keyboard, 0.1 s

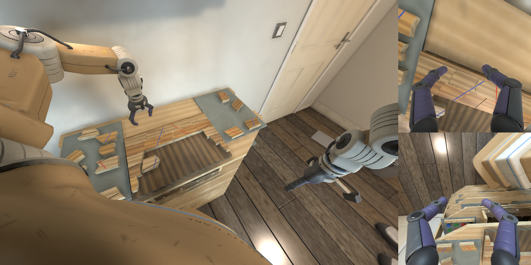R 347 476 150, 0 100 0, -94 0 -33, 68, tips 0 -43 146, 0 42 146. L -292 496 493, -14 98 11, 63 0 78, 69, tips 0 43 146, 0 -43 147. Base. Camera 604, 0 78 63, 100 0 0

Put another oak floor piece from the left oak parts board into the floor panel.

L> a16 f1 w3 q2 x1
